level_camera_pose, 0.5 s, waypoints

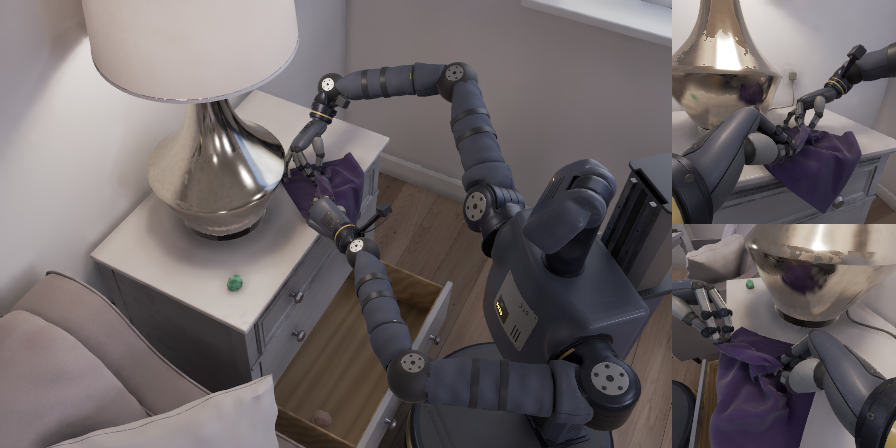R -44 1246 1258, 23 84 -50, -90 0 -43, 0, tips 18 44 123, 26 53 127, 5 44 123, -12 113 118, -24 58 109. L -5 1222 1139, 2 60 80, 80 47 -37, 0, tips 14 -42 126, 25 -48 125, 6 -52 128, -10 -43 56, -22 -42 51. Camera 2007, 1 75 66, 100 -1 0
R489812565523584450410500457000t500500500i500500500m500500500r500500500l500500500 L499805535502560580580547463000t500500500i500500500m500500500r500500500l500500500

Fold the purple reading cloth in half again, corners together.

R488814564519583448405502468000t501528485i492480491m499490493r493499501l496502501 L498806535502560580581546463000t506462481i492517491m498522487r499501500l501501500
